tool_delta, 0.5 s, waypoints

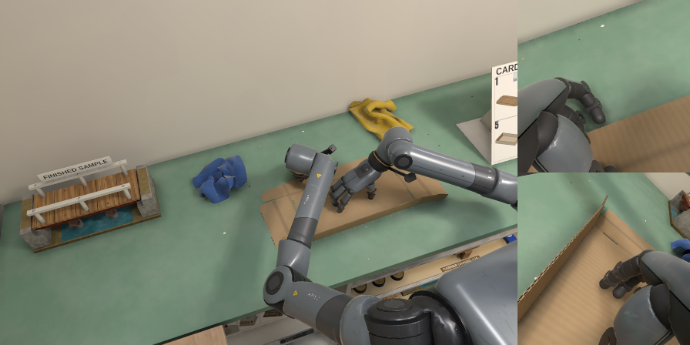R 213 1010 704, -3 100 1, -95 -2 -31, 89, tips 17 -6 124, 28 99 125, 6 99 124, -17 99 121. L 98 1022 796, 38 92 -9, 40 -25 -88, 30, tips 17 -15 108, 27 -78 109, 6 -44 75, -13 -40 66. Camera 1027, -5 77 63, 100 7 0

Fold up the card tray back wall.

R498497521500502500485t500515502i500500500m500494501r500500500 L497502507499500500499t500501501i500501500m500501501r500500499
